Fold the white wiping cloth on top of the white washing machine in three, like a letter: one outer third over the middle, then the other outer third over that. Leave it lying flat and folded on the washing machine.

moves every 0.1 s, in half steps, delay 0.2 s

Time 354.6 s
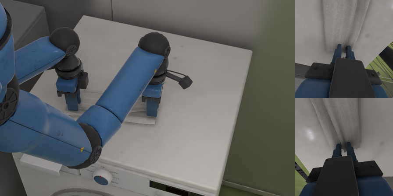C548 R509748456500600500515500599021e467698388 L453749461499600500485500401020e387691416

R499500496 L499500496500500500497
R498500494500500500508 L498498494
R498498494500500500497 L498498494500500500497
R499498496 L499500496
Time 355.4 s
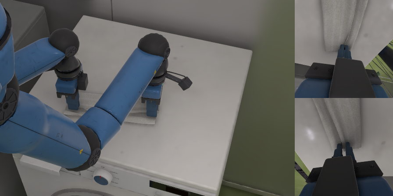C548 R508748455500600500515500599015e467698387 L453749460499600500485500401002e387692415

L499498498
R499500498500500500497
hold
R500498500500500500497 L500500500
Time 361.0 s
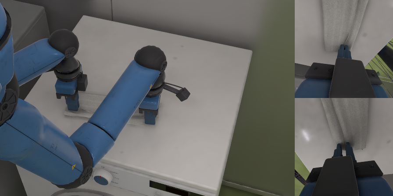C548 R507750450501600507515493599016e463702379 L453749459499600500485499401002e387692415

R500500500501500502503
R499500502500500500512
R499500504
R499500504500500500495
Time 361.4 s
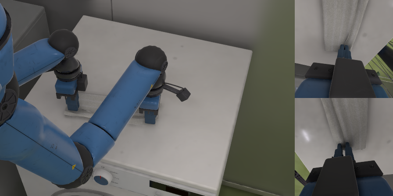C548 R507750450501600507515493599020e463702379 L453749459499600500485499401002e387692415

R502500506500500500506
R502502506
R501500504
R501500502
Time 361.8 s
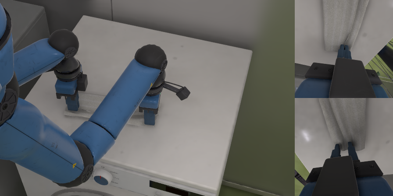C548 R507750451501600507515493599027e464702380 L453749459499600500485499401002e387692415

hold
R501496502
R501488502498500501500
R499482502496500501500
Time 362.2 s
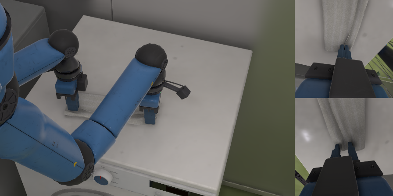C548 R507750451501600506515493599027e464702381 L453749459499600500485499401002e387692415

R499480504496500501500
R502484508494500500500
R503490510492500500500
R501494510494500502500
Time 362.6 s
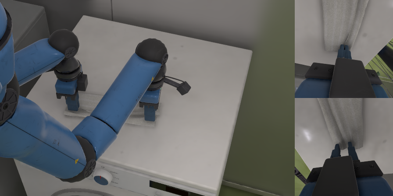C548 R508746452500600504515496599027e465700384 L453749459499600500485499401002e387692415

R500496506496500501500
hold
hold
R499500498
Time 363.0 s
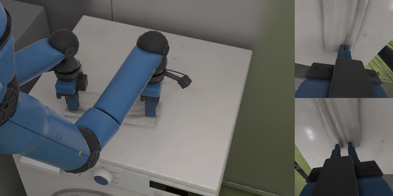C548 R508745454500600500515500599027e467699386 L453749459499600500485499401002e387692415

hold
R500500500500500500496
R494500500
R486500502
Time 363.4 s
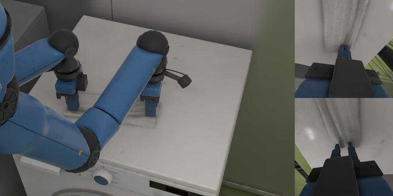C548 R508745454500600500515500599027e467699386 L453749459499600500485499401002e387692415

R478500502500500500506
R469498502
R465500502
R465500502
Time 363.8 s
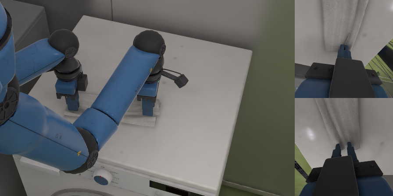C548 R504745454500600499515500599023e464700386 L453749459499600500485499401002e387692415

R474500503
R484498502
R492500500
hold
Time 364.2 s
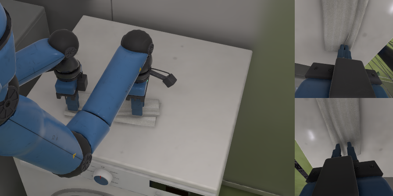C548 R498745455500600500515500599023e462701385 L453749459499600500485499401002e387692415

R500500500
hold
hold
hold
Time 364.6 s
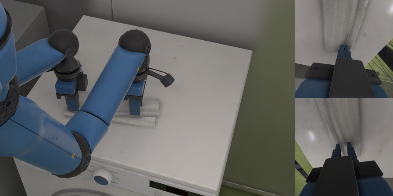C548 R497745455500600499515501599023e462701384 L453749459499600500485499401002e387692415

hold
R499500498
R499504498498500501500
R500508500496500501500
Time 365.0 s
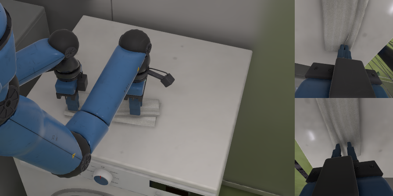C548 R497745455500600499515501599023e462701385 L453749459499600500485499401002e387692415

R498508501496500501500
R498508501494500500500
R499508498494500500500
R499508498494500502500
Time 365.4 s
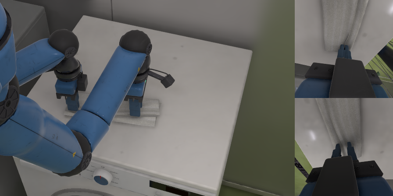C548 R497747455499600497515503599023e462700385 L453749459499600500485499401002e387692415

R499508498496500501500
R500506500496500501500
R500506500
hold
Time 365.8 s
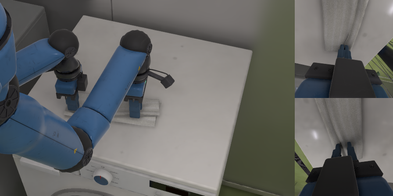C548 R497749454499600493515507599023e463699387 L453749459499600500485499401002e387692415

R499500498
R499500498498500501496
hold
hold
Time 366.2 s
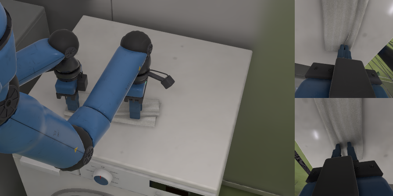C548 R497749454498600492515508598023e463699388 L453749459499600500485499401002e387692415

R500500500500500500497
hold
hold
R500500500500500500497
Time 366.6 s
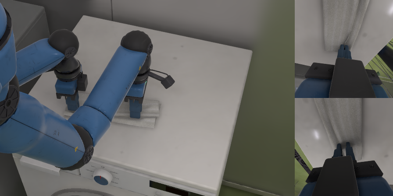C548 R497749454498600491515509598016e463699388 L453749459499600500485499401002e387692415

R501500502
R501498504500500500497
R501498504
R501500504500500500497
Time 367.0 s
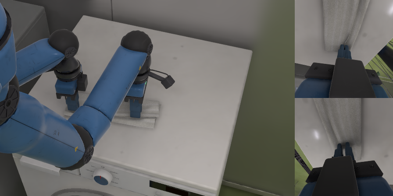C548 R497750455498600491515509598013e463699388 L453749459499600500485499401002e387692415

R501500504
R499500504499500498497
R500502506
hold
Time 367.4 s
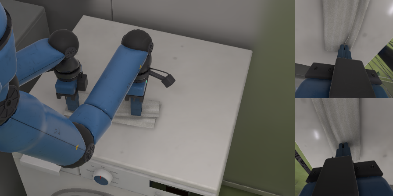C548 R497749456498600491515509598000e463698389 L453749459499600500485499401002e387692415

R501500504
R501500504
hold
hold
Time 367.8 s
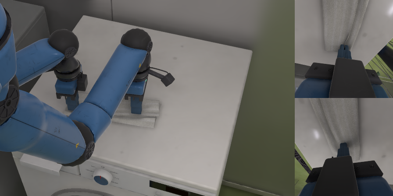C548 R497750456499600491515509598000e464698390 L453749459499600500485499401002e387692415

hold
R500490500 L500500500
R500482500
R506484498502500499500 L500502500
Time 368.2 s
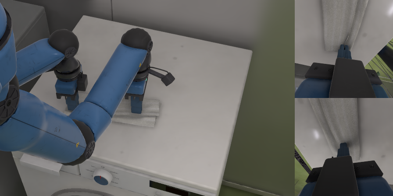C548 R497750457499600491515509598000e464698390 L453749459499600500485499401002e387692415

R511490495 L500504500
R519492493501500498500
R529490492503500497500 L501504502
R536492488505500496500 L499506502
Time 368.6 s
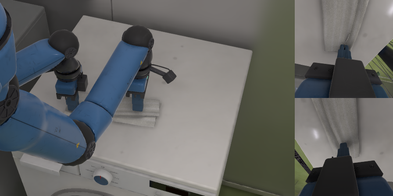C548 R499747456499600492515508598000e464698390 L453749459499600500485499401002e387692415

R538494487505500495500 L498506501
R538496487505500495500 L498508499
R537496485505500495500 L498510499500500500500
R534500486505498495500
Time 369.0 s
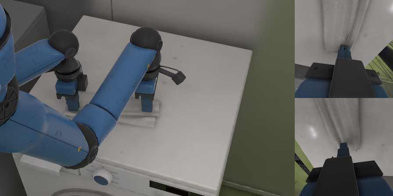C548 R507745454503600495516504599000e466698387 L453749459500600500485500401002e387692415

R530502489503498495500 L500510500
R523502493501500498500
R516502498501500498500
R506502500 L498512501
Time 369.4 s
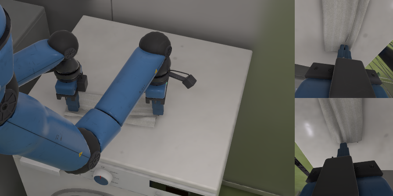C548 R513745451506600498515501599000e467699386 L453749459500600500485500401002e387692415

hold
L498510499
hold
hold
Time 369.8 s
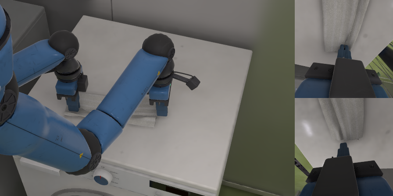C548 R515745450507600499515500599000e468699385 L453750459500600500485500401002e387692415

hold
R501502502
R501504502
R501508502
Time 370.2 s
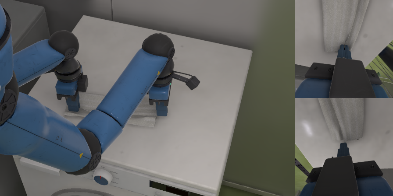C548 R515745450507600499515500599000e468699385 L453750459500600500485500401002e387692415

R500512500
R502514499
R502516501
R502514501
